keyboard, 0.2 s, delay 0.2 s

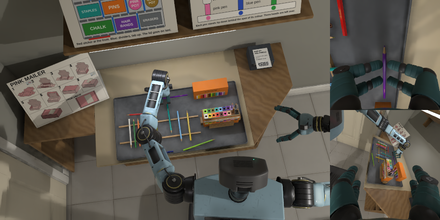R 327 1411 506, -87 45 20, -5 -49 87, 112, tips 19 -66 131, 19 66 131, -19 66 131, -19 -66 131. L -177 1705 785, 0 100 -1, -11 1 99, 7, tips 19 12 109, 19 -11 109, -19 -12 109, -19 12 109. Base. Camera 1729, -10 92 38, 99 10 0

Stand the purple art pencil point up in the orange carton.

L> a2 f10 s2
